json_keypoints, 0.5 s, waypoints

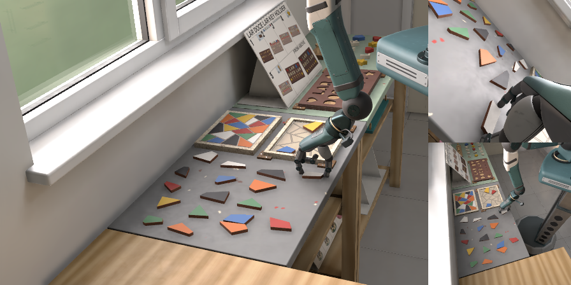R 313 260 15, 5 -4 -100, 67 75 0, 35, tips 15 12 124, 15 82 125, 6 43 74. Base. Camera -1030 974 866, 85 -28 -44, -34 -94 -8
{"arm": {"points": [308.0, 264.5, 134.5, 295.0, 239.6, 14.6, 331.9, 280.9, 14.8], "thumb": [15.0, 12.0, 124.4], "index": [15.3, 81.6, 125.3], "middle": [6.3, 43.2, 74.5]}, "base": [0.0, 0.0, 0.000]}

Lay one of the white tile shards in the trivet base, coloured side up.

{"arm": {"points": [307.9, 264.6, 134.5, 301.9, 247.3, 14.6, 325.2, 273.3, 14.7], "thumb": [15.0, 19.1, 124.4], "index": [15.2, 75.4, 125.4], "middle": [6.3, 43.2, 71.5]}, "base": [0.1, 0.0, 0.000]}
